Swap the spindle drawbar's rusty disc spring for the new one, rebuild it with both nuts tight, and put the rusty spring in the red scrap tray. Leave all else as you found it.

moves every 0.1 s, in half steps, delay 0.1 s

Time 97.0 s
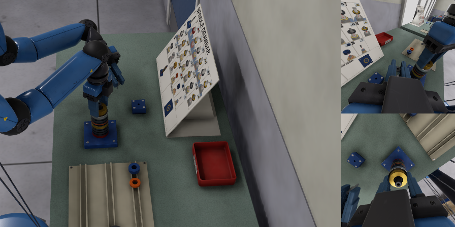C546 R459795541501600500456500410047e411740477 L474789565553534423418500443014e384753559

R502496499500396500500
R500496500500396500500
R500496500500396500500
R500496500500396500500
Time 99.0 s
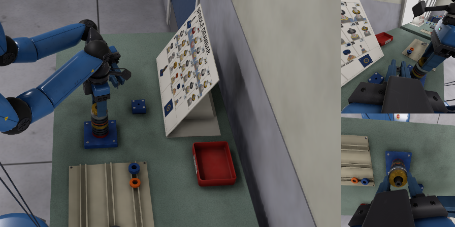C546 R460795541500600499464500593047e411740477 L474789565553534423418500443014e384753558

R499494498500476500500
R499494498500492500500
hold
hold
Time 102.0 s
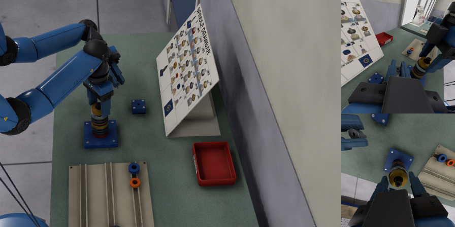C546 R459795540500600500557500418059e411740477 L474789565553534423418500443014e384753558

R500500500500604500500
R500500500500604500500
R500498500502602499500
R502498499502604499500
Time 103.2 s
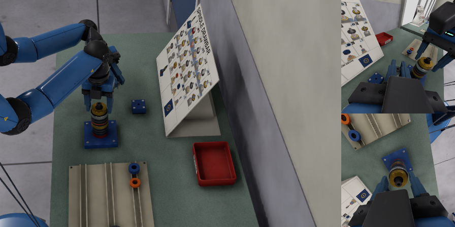C546 R460795541500600500402500518059e411740477 L474789565553534423418500443014e384753558

R500500500500536500500
R500500500500514500500
hold
hold
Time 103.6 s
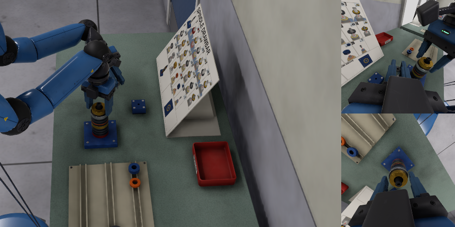C546 R460795541500600500409500541059e411740477 L474789565553534423418500443014e384753558

R500500500500500500460
R500500500500500500460
R500498500500500500460
R499498498500500500460
R500498500499500498490
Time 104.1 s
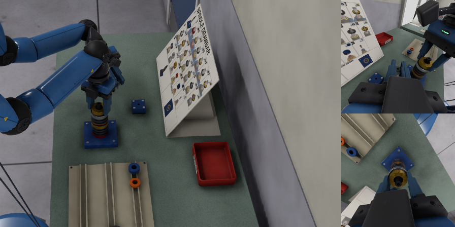C546 R460795541500600500409500541048e411740477 L474789565553534423418500443014e384753559

R500498500499500498490
R500498500500494500490
R500498500500478500500
R500498500500454500500
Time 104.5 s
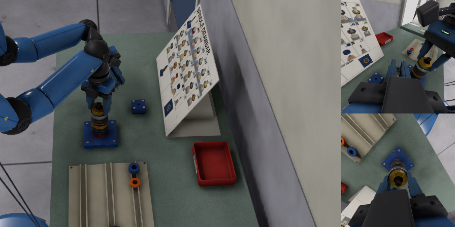C546 R460795541500600500408500539047e411740477 L474789565553534423418500443014e384753558

R500498500500424500500
R500498500500404500500
R500498500500398500500
R502498499500396500500
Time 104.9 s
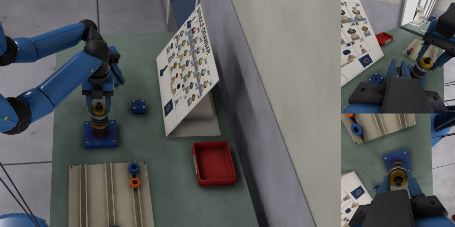C546 R459795541500600500401500488047e411740477 L474789565553534423418500443014e384753558

R502498499500396500500
R502498499500396500500
R502498499500396500500
R502496499500398500500
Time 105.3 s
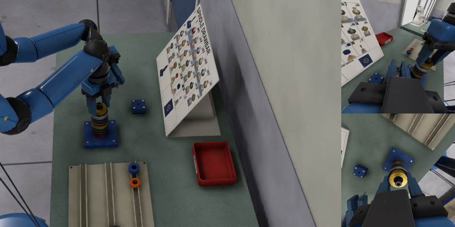C546 R459795541500600500439500420047e411740477 L474789565553534423418500443014e384753559

R502498499500396500500
R500498500500396500500
R500496500500398500500
R500496500500398500500
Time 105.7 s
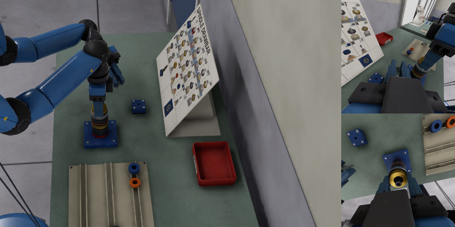C546 R459795540500600500514500401047e411740477 L474789565553534423418500443014e384753559

R502496499500396500500
R502496499500396500500
R502496499500396500500
R502496499500396500500
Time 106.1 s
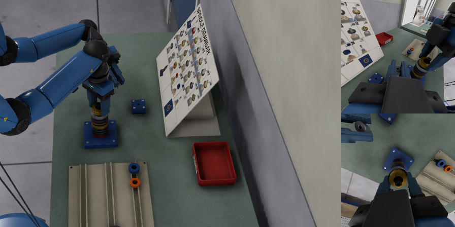C546 R459795540500600500580500440047e411740477 L474789565553534423418500443014e384753558

R500496497500396500500
R502496499500398500500
R500496500500398500500
R500496500500396500500
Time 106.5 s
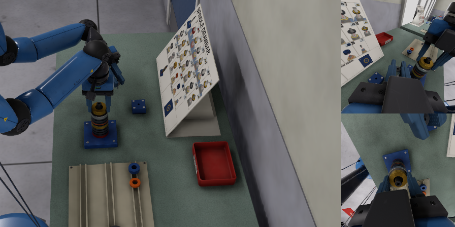C546 R459795540500600500599500515047e411740477 L474789565553534423418500443014e384753559

R500496500500396500500
R500494500500396500500
R500494500500396500500
R500494500500396500500
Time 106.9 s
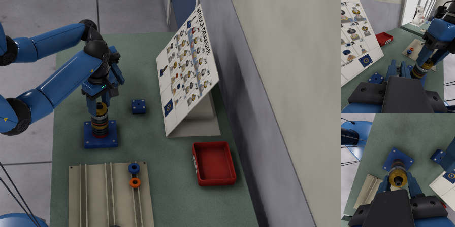C546 R460795540500600500559500581047e411740477 L474789565553534423418500443014e384753558

R500494500500396500500
R500494500500396500500
R500494500500396500500
R500494500500410500500
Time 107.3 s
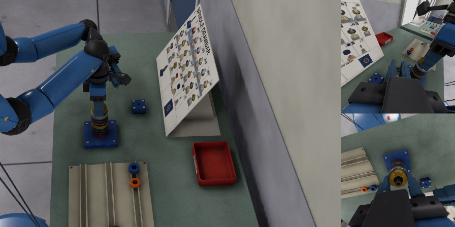C546 R460795540499600500483500599047e411740477 L474789565553534423418500443014e384753558

R500494500500436500500
R500494500500464500500
R500494500500486500500
hold
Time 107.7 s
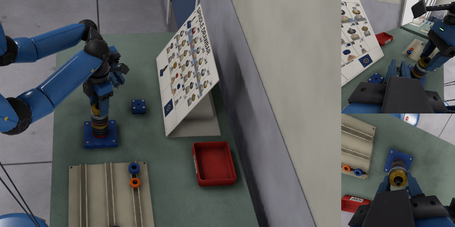C546 R460795541500600500437500578047e411740477 L474789565553534423418500443014e384753558

hold
R500494500500500500514
R500494500500500500512
hold
hold
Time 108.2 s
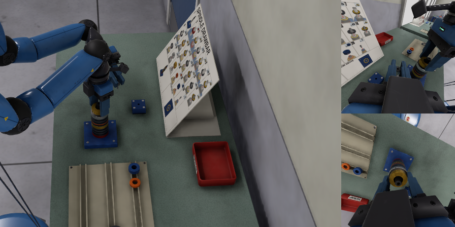C546 R460794541500600500436500577057e411740477 L474789565553534423418500443014e384753558

R499502498500506500500
R499502498500522500500
R499500498500546500500
R499500498500576500500
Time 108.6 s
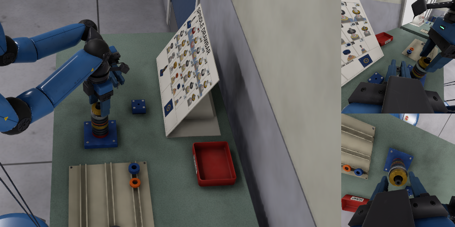C546 R460794541500600500442500582059e411740477 L474789565553534423418500443014e384753559

R499500498500596500500
R499500498498602501500
R499500498498602501500
R499500498500604500500
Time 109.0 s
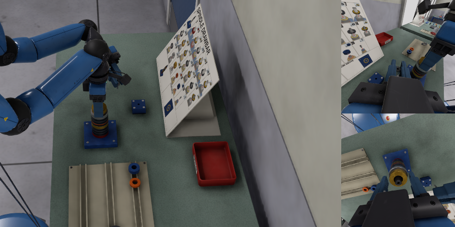C546 R460794540500600500505500600059e411740477 L474789565553534423418500443014e384753559

R500500500500604500500
R500500500500604500500
R500500500500602500500
R498500501500602500500
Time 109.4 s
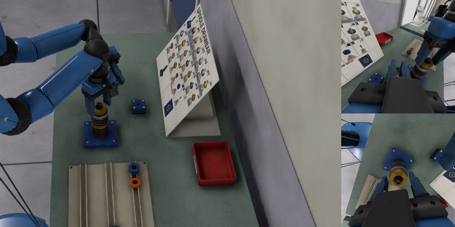C546 R460794540500600500575500566059e411740477 L474789565553534423418500443014e384753559

R498500501500604500500
R500500500500604500500
R500500500500604500500
R499498498498602501500
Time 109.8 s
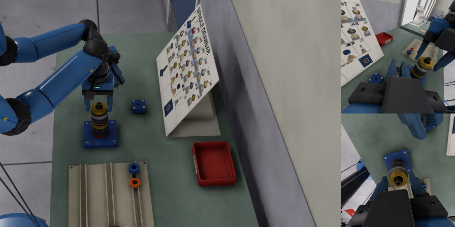C546 R459794540500600501600500493059e411740477 L474789565553534423418500443014e384753558

R499498498500602500500
R502500499500604500500
R502500499500604500500
R500500500500604500500
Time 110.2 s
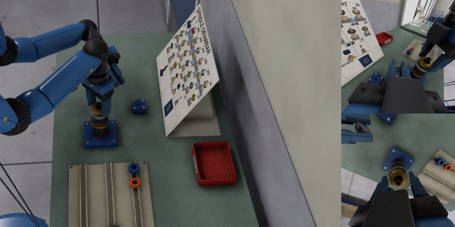C546 R459794540500600500565500424059e411740477 L474789565553534423418500443014e384753558

R500500500500604500500
R500500500500602500500
R500500500500602500500
R500500500502604499500
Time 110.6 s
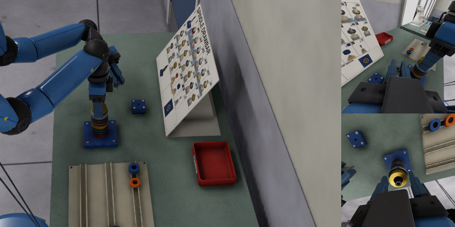C546 R459794540500600500501500400059e411740477 L474789565553534423418500443014e384753558

R500498500502604499500
R499498498500602500500
R500500500500602500500
R500500500500604500500
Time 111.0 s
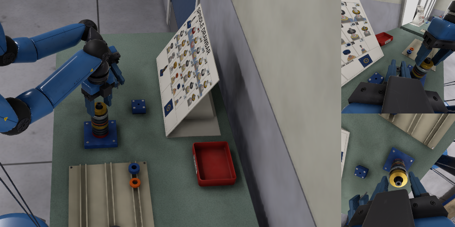C546 R459794541500600500423500436059e411740477 L474789565553534423418500443014e384753558

R500500500500604500500
R500500500500604500500
R500500500500590500500
R500500500500564500500
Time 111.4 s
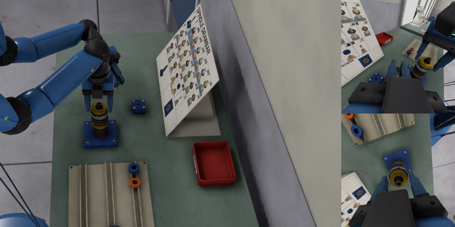C546 R460795541500600499400500510059e411740477 L474789565553534423418500443014e384753558

R497500500500536500500
R497498500500514500500
hold
R500500500
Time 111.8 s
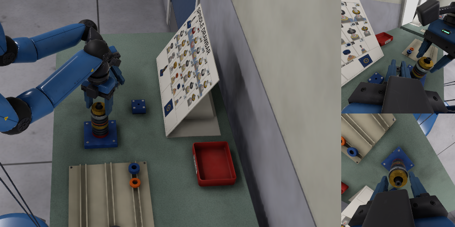C546 R460795541500600499409500541059e411740477 L474789565553534423418500443014e384753558

R500500500502500499460
R500500500502500499460
R500500500500500500460
R500500500500500500460
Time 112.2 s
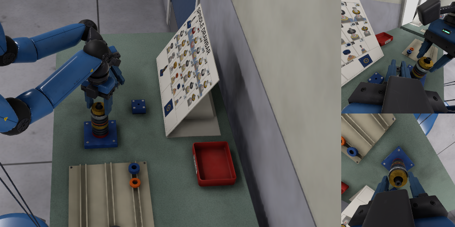C546 R460795541500600500409500541055e411740477 L474789565553534423418500443014e384753558

R500498500500500500490
R500498500500500500490
R500498500500492500490
R500498500500478500500
R500498500500454500500
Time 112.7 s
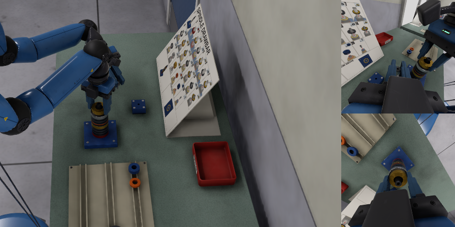C546 R460795541500600500408500539047e411740477 L474789565553534423418500443014e384753558

R500498500500424500500
R500498500500404500500
R500498500500398500500
R500498500500398500500
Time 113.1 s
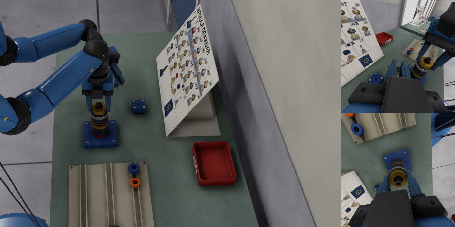C546 R459795541500600500401500487047e411740477 L474789565553534423418500443014e384753558

R500498500500396500500
R502498499500396500500
R502498499500396500500
R502498499500398500500
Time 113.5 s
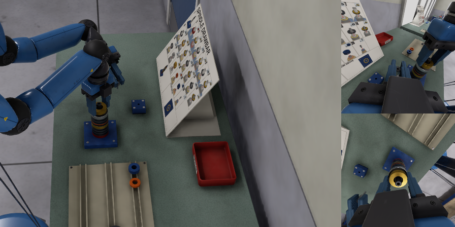C546 R459795541500600500439500420047e411740477 L474789565553534423418500443014e384753558

R502496499500398500500
R502496499500396500500
R502496499500396500500
R502496499500396500500
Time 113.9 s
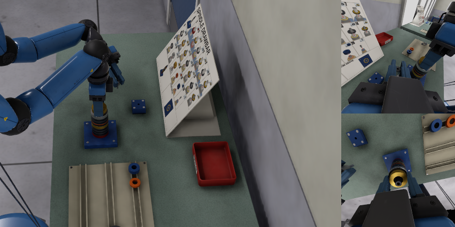C546 R459795540500600500514500401047e411740477 L474789565553534423418500443014e384753559

R502496499500396500500
R500496500500396500500
R500496500500398500500
R500496500500396500500
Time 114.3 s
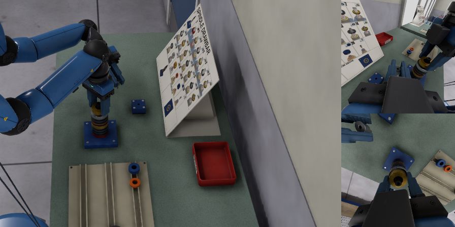C546 R459795540500600500574500433047e411740477 L474789565553534423418500443014e384753559

R500496500500396500500
R500496500500396500500
R500494500500396500500
R500494500500398500500
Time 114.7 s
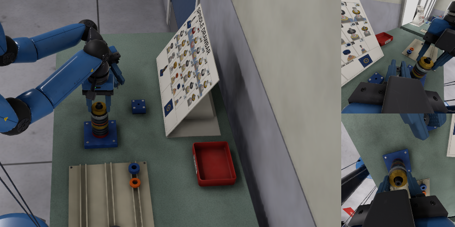C546 R459795540500600500600500506047e411740477 L474789565553534423418500443014e384753558

R500494500500398500500
R500494500500396500500
R500494500500396500500
R500494500500396500500
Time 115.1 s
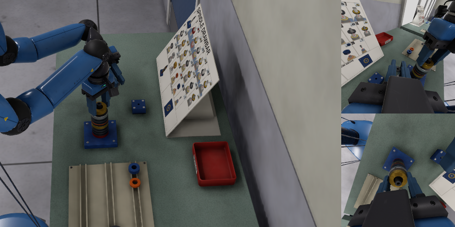C546 R460794540500600500558500581047e411740477 L474789565553534423418500443014e384753558

R500494500500396500500
R500492500500396500500
R500492500500398500500
R500492500500410500500
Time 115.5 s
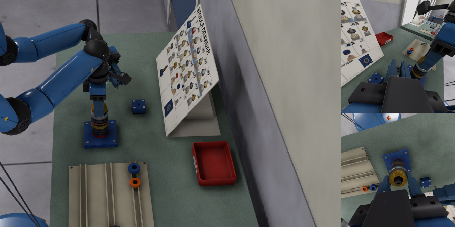C546 R460794540500600500483500599047e411740477 L474789565553534423418500443014e384753558

R500494500500436500500
R500494500500462500500
hold
hold
